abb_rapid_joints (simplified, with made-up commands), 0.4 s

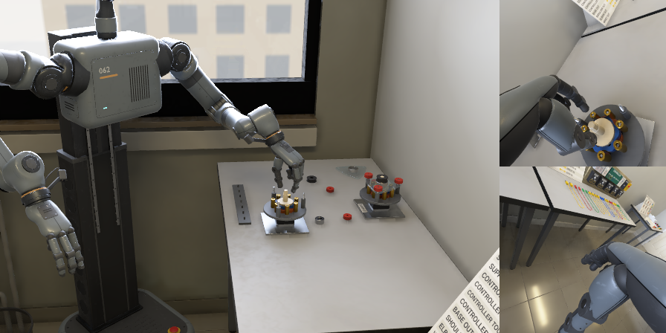R joints -10 116 -38 124 6 -14 102, 442 -406 158, 0 0 -100, 100 0 0, 96, tips 17 -13 122, 29 106 123, 6 107 125, -18 107 121. L joints -2 43 -17 120 15 -71 45, 524 302 137, 3 -2 -100, -98 -20 -2, 21, tips 17 -21 124, 26 -72 125, 6 -44 74, -13 -40 67. Torso joints 740. Base. Camera 1541 -894 883, -64 65 -40, 71 71 1
T_ROB_R: MoveAbsJ [-10.1,116.4,-38.0,124.1,6.2,-14.5,102.4], v10, fine, tool0;
T_ROB_R: g_MoveTo 96.0;
T_ROB_R: Set_thumb [16.8,-12.7,121.9];
T_ROB_R: Set_index [29.1,106.0,123.5];
T_ROB_R: Set_middle [5.6,107.0,124.6];
T_ROB_R: Set_ring [-18.0,106.8,121.1];
T_ROB_L: MoveAbsJ [-1.9,42.5,-16.5,120.3,14.9,-71.5,45.2], v10, fine, tool0;
T_ROB_L: g_MoveTo 21.0;
T_ROB_L: Set_thumb [16.8,-20.6,123.9];
T_ROB_L: Set_index [25.8,-72.2,124.9];
T_ROB_L: Set_middle [5.6,-43.9,74.5];
T_ROB_L: Set_ring [-13.1,-40.3,66.6];
Set_torso [739.7];
Set_base [0.0,0.0,0.0];

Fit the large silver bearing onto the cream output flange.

T_ROB_R: Set_index [29.1,105.9,123.5];
T_ROB_L: MoveAbsJ [4.3,47.0,-11.7,110.7,27.9,-67.5,34.1], v200, fine, tool0;
T_ROB_L: g_MoveTo 25.4;
T_ROB_L: Set_thumb [16.9,-17.6,123.8];
T_ROB_L: Set_index [26.0,-74.9,125.6];
T_ROB_L: Set_middle [5.6,-44.0,74.3];
T_ROB_L: Set_ring [-13.3,-40.4,66.2];
Set_base [0.0,0.1,0.0];
